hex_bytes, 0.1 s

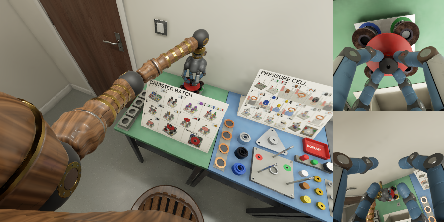R 458 -41 521, 23 64 73, -1 75 -66, 60, tips 0 -40 179, 39 0 178, 0 40 179, -39 0 179. L 169 669 707, 1 100 -1, 98 -1 17, 34, tips 0 27 179, 27 1 179, 0 -26 178, -26 0 179. Base. Camera 1641, 0 82 57, 100 0 0

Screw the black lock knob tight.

800800800800800800B1D800800800800800800800800800800800800800800800800800800E9180082C81D84B7F882A8007AE8277B780782A800800800
